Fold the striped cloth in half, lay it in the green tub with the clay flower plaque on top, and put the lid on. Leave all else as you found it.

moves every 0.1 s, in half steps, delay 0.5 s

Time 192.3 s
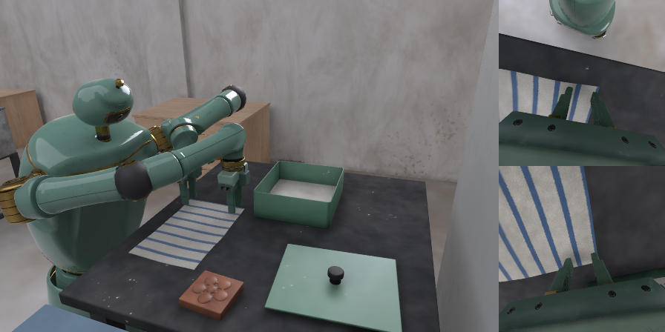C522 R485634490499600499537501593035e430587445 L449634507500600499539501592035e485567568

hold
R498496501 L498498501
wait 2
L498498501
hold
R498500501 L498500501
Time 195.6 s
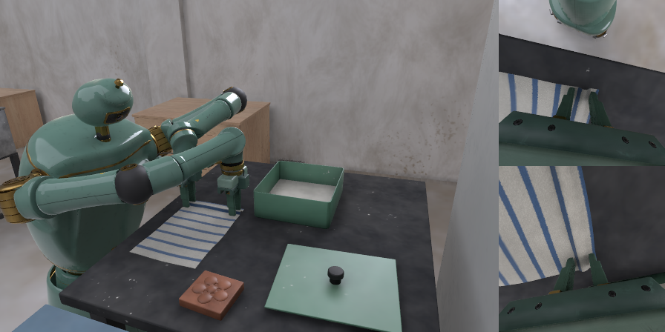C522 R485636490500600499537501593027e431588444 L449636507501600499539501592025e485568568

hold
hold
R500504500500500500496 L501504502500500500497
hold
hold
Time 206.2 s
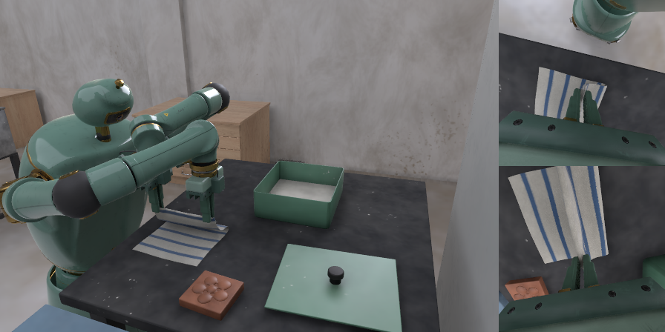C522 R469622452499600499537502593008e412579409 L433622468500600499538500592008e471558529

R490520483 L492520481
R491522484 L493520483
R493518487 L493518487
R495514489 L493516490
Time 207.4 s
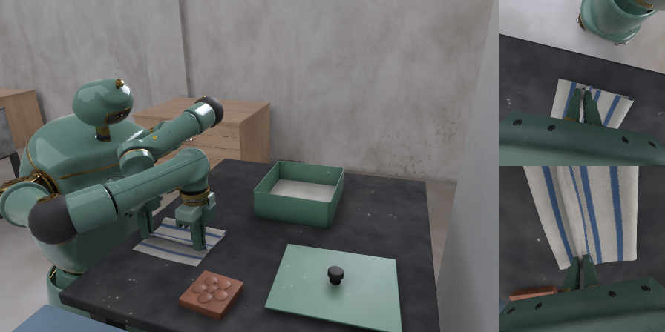C522 R464633441499600499537502593008e406585400 L428633457500600499538501592008e468565517

R494498492500500500514 L496500491500500500514
R495498489 L495500489
R495498489500500500507 L493498487500500500507
R493498490 L492498489
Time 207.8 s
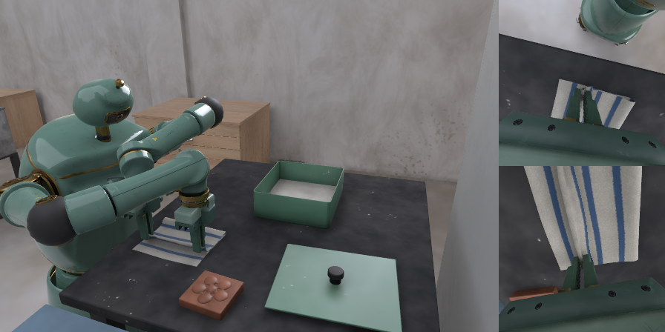C522 R464633440499600499537502593008e406585400 L428633457500600499538501592012e468565517

R493500490500500500507 L493500490500500500507
R495500489 L495500489
R495500489500500500507e494508495 L495500489500500500507
R495498489 L495498489e493508487
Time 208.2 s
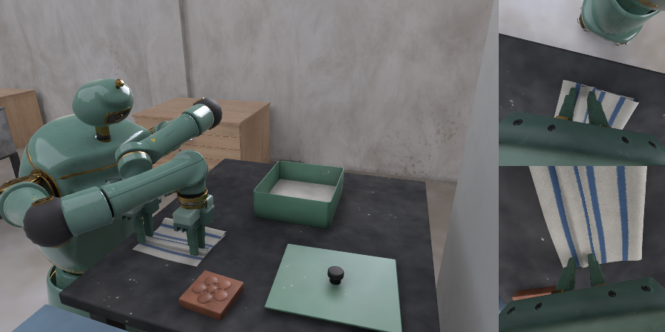C522 R463633438499600499537502593029e404585399 L427633455500600499538501592029e466566515

R495498489500500500507 L493498490500500500507
R493502487 L495502489
R493498490 L495498489
R494498495
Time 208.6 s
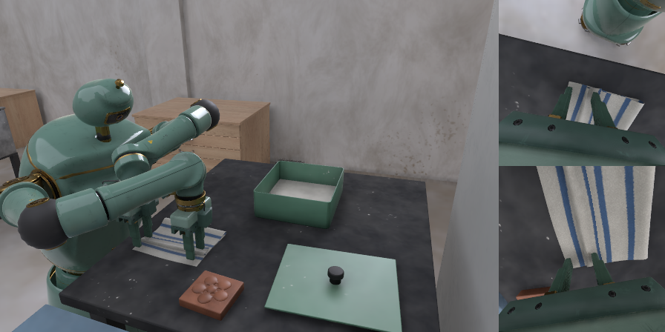C522 R462633436499600499537501593043e403586397 L426633452500600499538501592043e464566512

R499498498
hold
hold
hold
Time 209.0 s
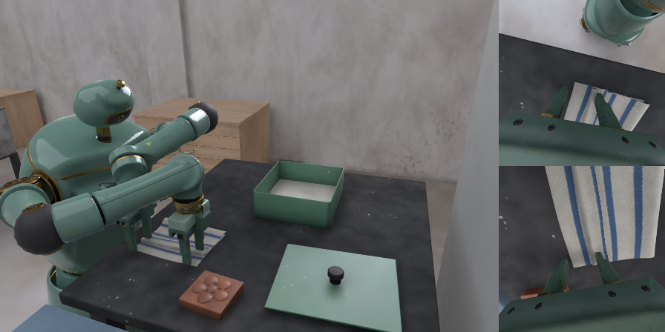C522 R461633433499600499537501593050e401587396 L425634449500600499538501592050e463568510

R500498503499500498500 L500498503499500498500
R502498506 L501496504
R503498510 L500496507
R504498512 L503498510
R505498514 L504498512499502498500
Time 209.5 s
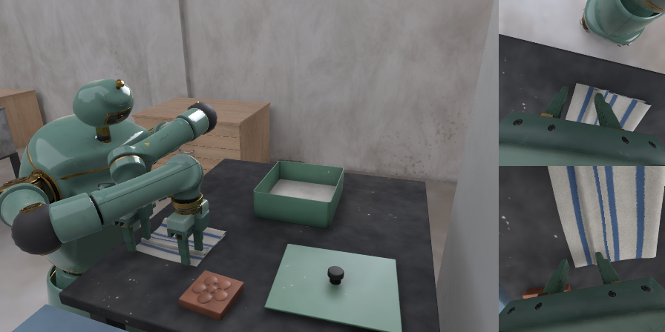C522 R461633433499600499537501593050e401587396 L425634450500600499538501592050e463568510

R507498517499498498500 L503498515
R506500518 L503498518
R506502518 L506500518
R506504515 L506504515
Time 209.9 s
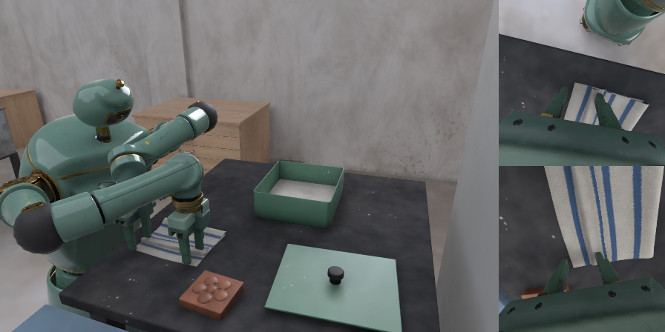C522 R462633435499600499537502593050e402587396 L426633451500600499538501592050e464567511

R504504509 L504504509
R500504503 L500504503
R496504498 L498504497
R495502494 L495502494
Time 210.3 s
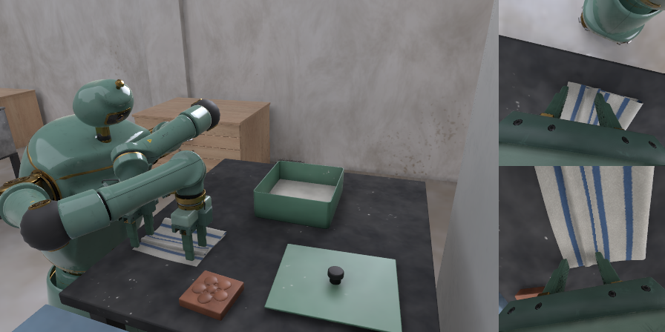C522 R463633438500600498536502593050e404587398 L427633454501600498539501592050e466566514

R493500487 L493500487
R490500483 L491500484
R489498481 L489500481
R489498478 L489500481
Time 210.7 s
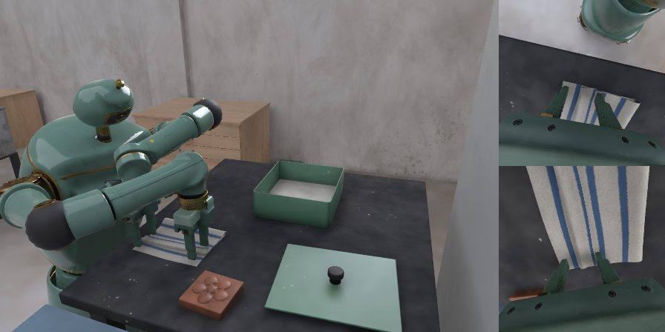C522 R464635439500600498536502593050e405587399 L427634455501600498539501592050e466566514

R489498478 L490498480
R490498480 L490498480
R490498480 L490498480
R492498481 L490498480
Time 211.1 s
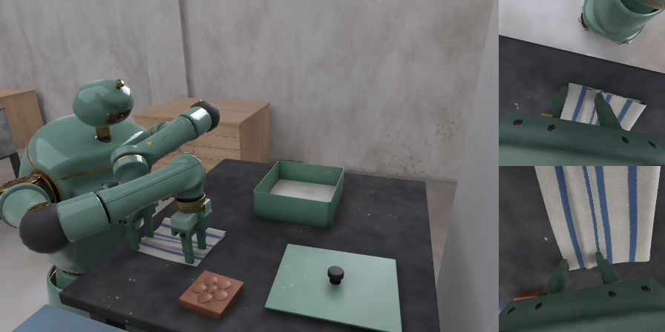C522 R462635436500600498536502593050e403587397 L426635452501600499539501592050e464567512

R492498481 L490498480
R490496483 L489498481
R490496483 L490496483
R492494481 L491496484
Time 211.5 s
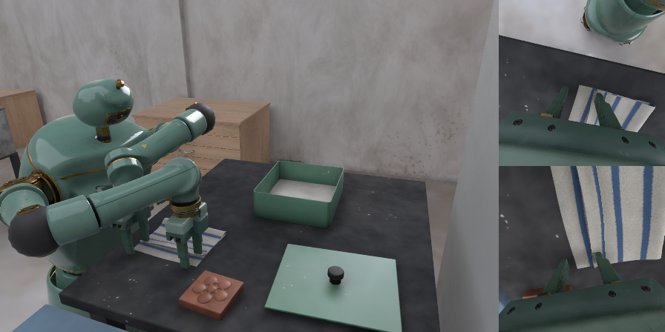C522 R460635431500600498536502593050e399587394 L424634446501600499539501592050e461568508

R493494483 L494496485
R493496487 L492496486
R494496492 L493496490
R495496494 L495496494
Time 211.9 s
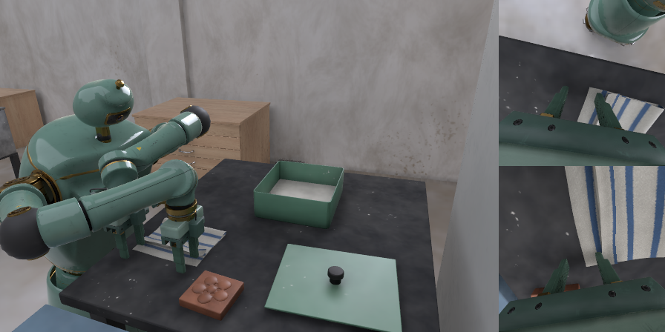C522 R459634427500600498536502593050e396587392 L422634443501600499539501592050e458569505

L496496495
R499498498
R499498498 L499498498
hold
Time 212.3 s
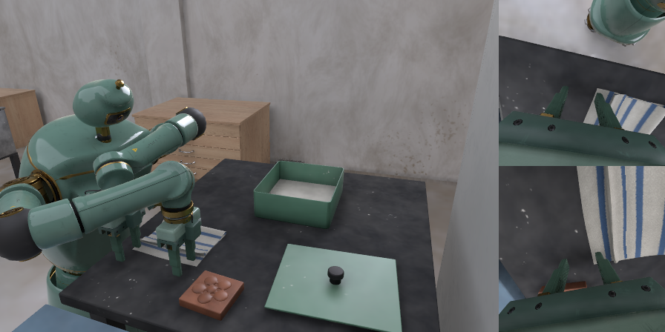C522 R457634424500600498536502593050e394586391 L421634440501600499539501592050e455570503

hold
hold
R501496504 L501496504
R500494507500500500503 L503494508500500500503
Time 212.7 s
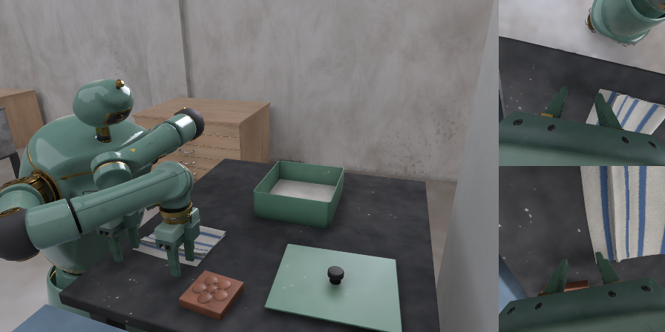C522 R457633423500600498536502593050e394586391 L420633439501600498539501592050e455570502

R503488515 L505488514
R507482520501502502493 L507484520500500500493
R511478526 L511480529
R515480534502500499495 L516482536
R516488540 L519488540
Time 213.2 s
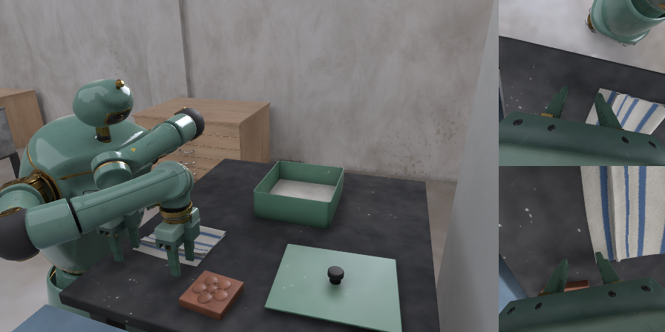C522 R457633424500600498536502593053e394586391 L421633439501600498539501592053e455569503

R519494543500500500500 L521492546501498502496
R521496546 L523494550
R523494550500500500496 L524496554502500499500
R525494551 L523498555
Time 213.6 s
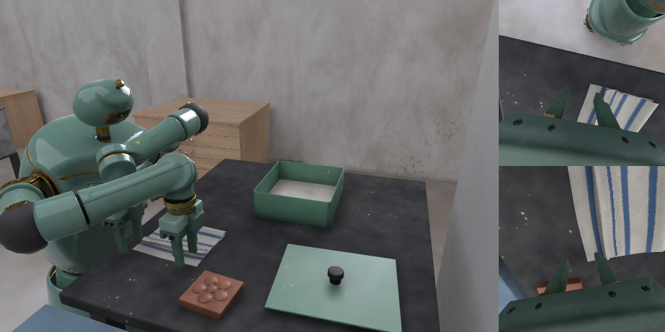C522 R460629429499600499537501593045e398584394 L423629445501600498539501592046e459566508

R523496552 L524498557500500500497
R522498551 L524498554e536500546
R521498549500500500497e532506534 L522498551
R518498546 L519498548
